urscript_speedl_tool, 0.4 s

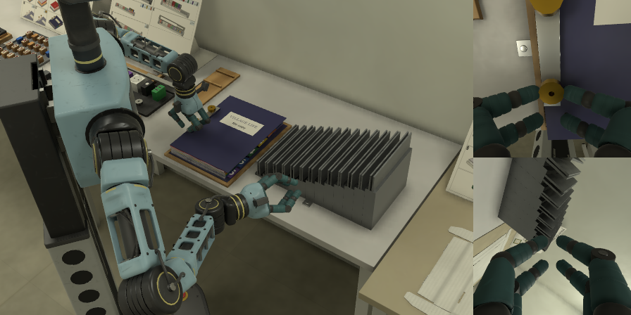R 62 1041 1027, 86 14 48, -22 -76 61, 9, tips 19 -13 131, 19 13 131, -19 13 131, -19 -13 131. L -218 1162 1426, 0 100 0, 76 0 -65, 21, tips 19 18 110, 19 -19 109, -19 -18 109, -19 17 109. Base. Camera 1211, -5 67 74, 100 7 0

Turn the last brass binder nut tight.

speedl(in_tool([0.000, 0.000, 0.000, 0.00, 0.00, 0.00]), a=5) # right
rq_move(234) # right
set_thumb([0.000, 0.000, 0.000]) # right
set_index([0.000, 0.000, 0.000]) # right
set_middle([0.000, 0.000, 0.000]) # right
set_ring([0.000, 0.000, 0.000]) # right
speedl(in_tool([0.002, -0.002, 0.000, 0.00, -0.01, 0.15]), a=5) # left
rq_move(246) # left
set_thumb([0.000, -0.021, -0.020]) # left
set_index([0.000, 0.036, -0.030]) # left
set_middle([0.000, 0.033, -0.027]) # left
set_ring([0.000, -0.033, -0.027]) # left
set_base([0.000, 0.000, 0.000])
